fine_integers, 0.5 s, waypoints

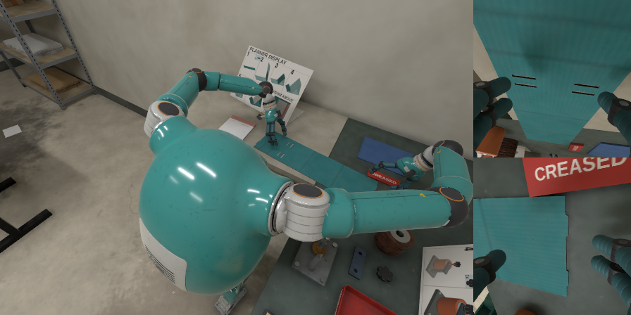R 540 -402 930, -1 36 -93, 1 -93 -36, 86, tips 0 -56 146, 12 47 147, -12 47 147. L 501 59 913, -7 -53 -85, 99 3 -10, 87, tips 0 55 146, 12 -48 147, -12 -48 147. Base. Camera -276 -271 1633, 55 41 -73, 63 -78 4
54042,-40234,92979,-27761,-239,130,8587,0,-5554,14554,1152,4743,14654,-1151,4742,14654,50079,5864,91299,18838,19911,-6447,8666,0,5530,14601,1151,-4846,14689,-1152,-4846,14689,0,0,0

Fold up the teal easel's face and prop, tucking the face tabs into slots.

54031,-40308,92701,-27742,-267,118,4941,0,-3927,14556,1152,2490,14658,-1152,2490,14658,50092,5828,91224,18835,19908,-6450,6127,0,3933,14604,1152,-3802,14689,-1152,-3802,14689,-12,8,-1
